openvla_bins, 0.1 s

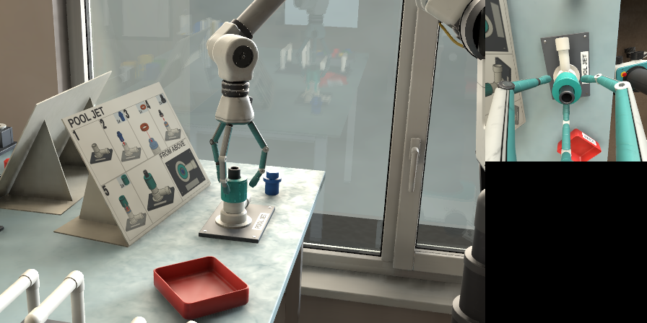R -20 48 1554, -2 95 31, 65 25 -72, 71, tips 0 -42 200, 36 21 199, -36 21 199. Base. Camera 638, 2 -95 -31

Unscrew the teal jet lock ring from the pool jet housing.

128 128 128 127 165 140 105 128 128 128 128 128 128 128 128 128 128 128 128
